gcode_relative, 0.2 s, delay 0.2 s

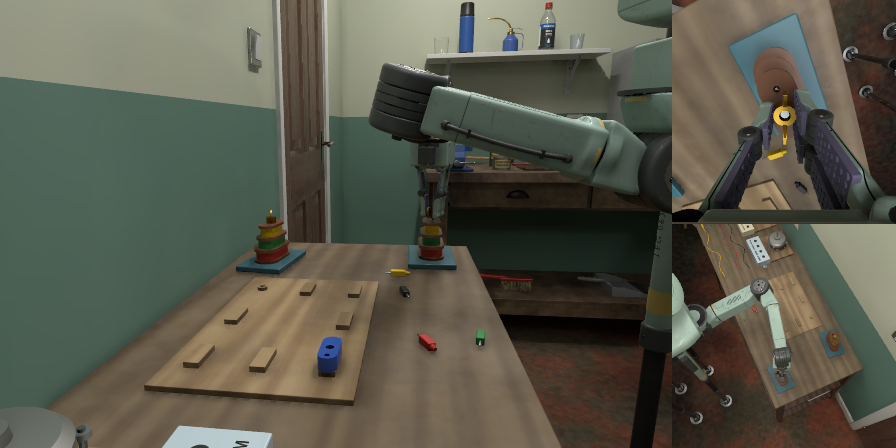R 457 -394 918, 0 0 -100, -84 54 0, 18. Base. Camera 685 650 1098, -2 -98 -20, -100 2 -1

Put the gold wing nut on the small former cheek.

G91 G1 X0.6 Y0.2 Z-0.2 A0.0 B0.0 C-16.8 S58.3
